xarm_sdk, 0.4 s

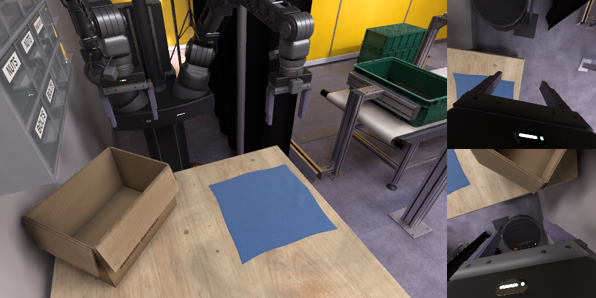R 440 -134 173, -1 1 -100, -7 -100 -1, 108. L 559 305 138, 1 0 -100, 8 100 0, 98. Camera 1176 -117 592, -74 26 -62, 35 94 -3
right.set_servo_cartesian([439.8, -133.5, 172.7, -179.6, 0.4, -3.8])
right.set_gripper_position(834)
left.set_servo_cartesian([559.0, 304.8, 138.2, -180.0, 0.4, 175.5])
left.set_gripper_position(756)

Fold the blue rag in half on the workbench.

right.set_servo_cartesian([477.8, -68.9, 158.1, -180.0, 0.2, -25.4])
right.set_gripper_position(385)
left.set_servo_cartesian([579.0, 295.5, 118.5, -180.0, 0.2, 154.2])
left.set_gripper_position(370)
